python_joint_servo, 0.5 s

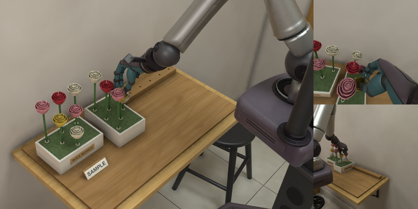R joints -31 38 25 112 -103 38 147, 441 364 975, 9 26 -96, 99 -10 7, 20, tips 15 29 124, 24 64 125, 6 65 125, -10 40 66, -22 39 60. Torso joints 757. Base. Camera -476 985 1848, 58 -49 -65, -59 -80 7
arm.servo_j([-0.539, 0.667, 0.429, 1.948, -1.791, 0.660, 2.572])
arm.gripper.move(0.020)
arm.move_thumb(0.015, 0.029, 0.124)
arm.move_index(0.024, 0.064, 0.125)
arm.move_middle(0.006, 0.065, 0.125)
arm.move_ring(-0.010, 0.040, 0.066)
arm.move_little(-0.022, 0.039, 0.060)
torso.move(0.757)
base.move(0.000, 0.000, 0.000)

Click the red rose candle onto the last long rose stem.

arm.servo_j([-0.528, 0.620, 0.439, 1.958, -1.735, 0.650, 2.517])
arm.gripper.move(0.021)
arm.move_thumb(0.014, 0.028, 0.125)
arm.move_index(0.024, 0.065, 0.125)
arm.move_little(-0.021, 0.039, 0.060)
